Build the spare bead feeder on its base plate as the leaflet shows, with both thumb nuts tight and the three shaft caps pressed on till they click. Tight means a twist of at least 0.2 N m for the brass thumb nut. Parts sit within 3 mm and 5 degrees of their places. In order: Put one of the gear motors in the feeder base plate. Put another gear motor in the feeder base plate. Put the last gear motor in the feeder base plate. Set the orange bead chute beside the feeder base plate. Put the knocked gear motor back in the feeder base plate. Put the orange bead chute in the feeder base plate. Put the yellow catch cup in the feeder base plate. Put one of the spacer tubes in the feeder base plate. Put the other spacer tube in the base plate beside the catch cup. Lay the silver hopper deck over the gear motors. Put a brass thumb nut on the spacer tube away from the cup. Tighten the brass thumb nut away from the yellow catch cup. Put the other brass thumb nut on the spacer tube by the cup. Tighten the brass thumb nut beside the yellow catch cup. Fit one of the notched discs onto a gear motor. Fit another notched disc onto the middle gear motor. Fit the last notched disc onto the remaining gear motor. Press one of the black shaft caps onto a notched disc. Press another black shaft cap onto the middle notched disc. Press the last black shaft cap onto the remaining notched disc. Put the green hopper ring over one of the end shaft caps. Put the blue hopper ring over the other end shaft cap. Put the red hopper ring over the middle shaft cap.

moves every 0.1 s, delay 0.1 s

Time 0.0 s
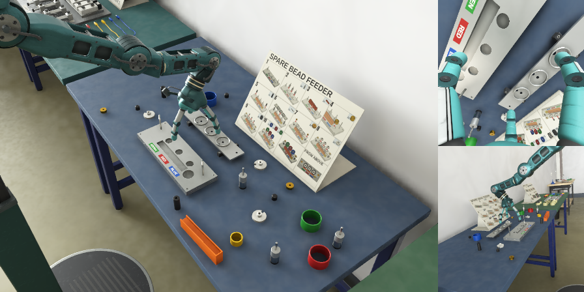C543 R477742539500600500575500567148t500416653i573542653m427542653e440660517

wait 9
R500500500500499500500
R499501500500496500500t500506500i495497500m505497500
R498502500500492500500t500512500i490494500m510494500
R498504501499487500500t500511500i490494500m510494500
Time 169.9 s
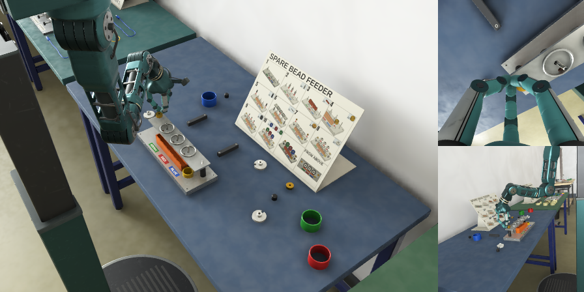C543 R449743563500600501444500417000t500493653i505503652m494504653e431696484

R505503477t500530478
R495503477
R484504481
R478505488
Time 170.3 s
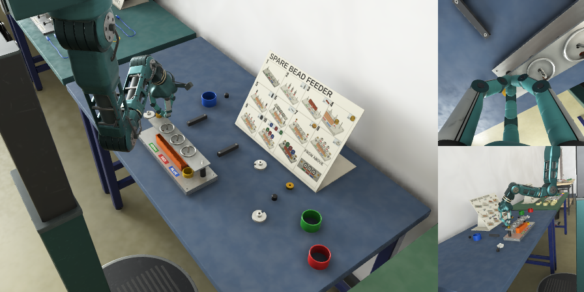C543 R451742556500600501443501418000t500494652i505503652m495503652e431696478

R477504495
R480502503
R480501510
R488501518
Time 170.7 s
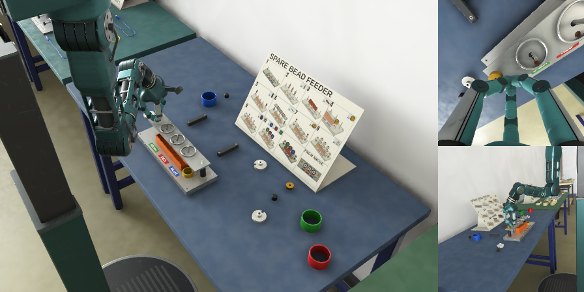C543 R443743553500600499443500418000t500495652i505503652m495503653e430697474

R497501523
R503501524
R508501520
R513500514t500527481i468481471m534480469
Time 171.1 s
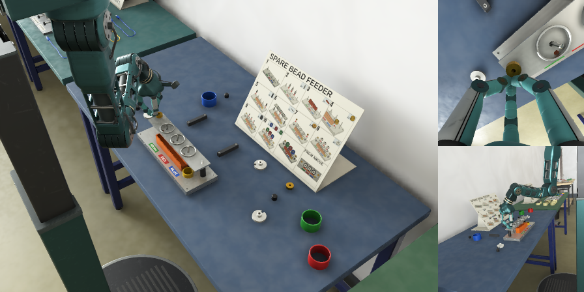C543 R440744561499600499444499417000t500494652i505503652m495503653e429696480

R520501509t500528480i467481469m535480467
R522503498t500530478i466481467m536479464
R520503489
R516503484
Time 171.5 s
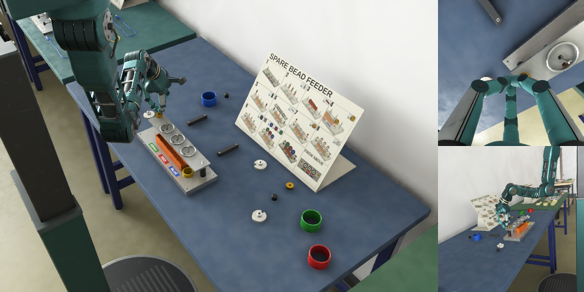C543 R447743564500600500444500417000t500494652i505503651m495503653e431695485

R512503482
R504502480
R495503477t500529479m536479465
R486504481
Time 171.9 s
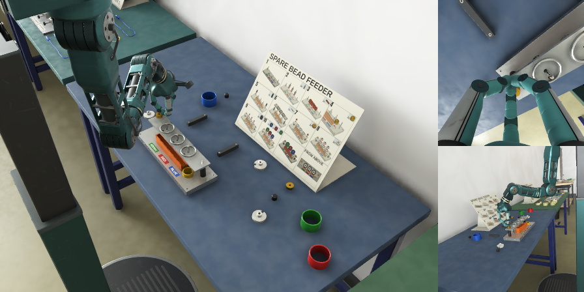C543 R452743558500600501443501418000t500494652i505503652m495503652e431696480

R480505488
R476504495
R478502500
R480501509t500527481i469482471m533481469
